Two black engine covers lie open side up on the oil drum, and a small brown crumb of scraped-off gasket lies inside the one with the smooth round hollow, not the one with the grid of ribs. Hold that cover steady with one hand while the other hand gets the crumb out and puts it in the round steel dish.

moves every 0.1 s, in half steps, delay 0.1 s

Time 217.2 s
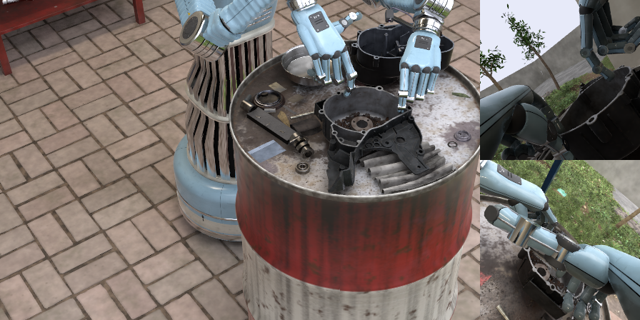C541 R531753607485595526553530421060t623539541i525651627m505579610r489574604l471580595e463747642 L571767596483597480525524594013t517438627i516385627m507430581r490437572l479439563e570756707

Rm500493493r500493493l506495495 Lt500494500i502505500
Rm500493493r500494493l506495495 Lt500493500
Rm500494493r500494493l507495495 Lt500492499i501505499
Rm500494492r501495493l508497494 Lt500493499i501505499
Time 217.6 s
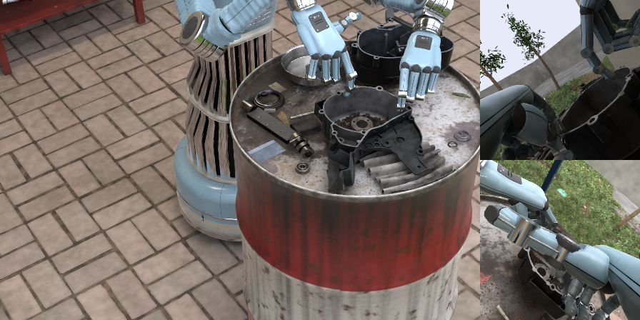C541 R531753607485595526553530421056t623539541i525651627m505571600r489566594l474571588e463747642 L571767596483597480525524594006t518432628i518390627m506430582r490437572l479439563e570755706

Rm500495492r501495492l509497493 Lt500494499i501505499
Rm500495492r500496492l508497493 Li501505499
Rm500497494r500496492l507497493 Lt500496499i501505499
Rr500497493l507498493 Lt500495499i501505499
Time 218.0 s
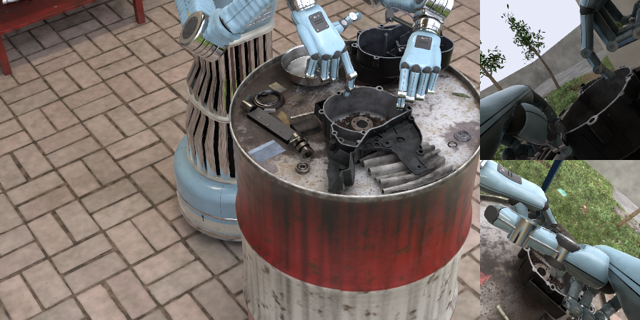C541 R531753607485595526553530421053t623539541i525651627m505564591r490560586l481566579e463747642 L571767596483597480525524594000t518427627i520397625m507430582r490437572l479439563e570755706

Rm500500498r500498494l505497493 Lt500494499i501504499
Rr500500495l503498494 Li501504499
Lt500496499i501504499
Lt500497499i501504498
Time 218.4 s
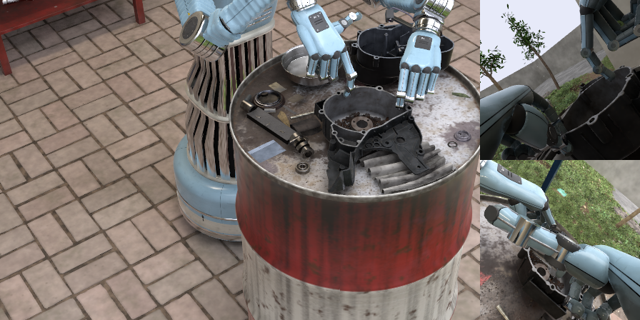C541 R531753607485595526553530421053t623539541i525651627m505564589r491558580l484563571e463747642 L571767596483597480525524594000t519421626i521401625m506431582r490437572l479439563e570756706

Rl501499500 Li501504499
Rr499501499 Li501504499
L500498503i501504499
Li500504499
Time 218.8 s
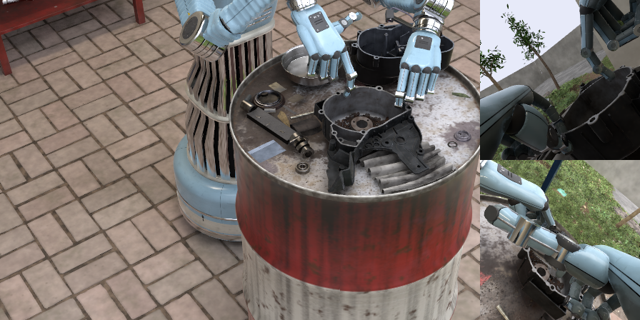C541 R531753607485595526553530421053t623539541i525651627m505564589r490558580l484563571e463747642 L571767596483597480525524594000t519421626i522402624m506431582r490437572l479439563e570756706

Rl501499500 Li500504499
hold
hold
Lt500497499
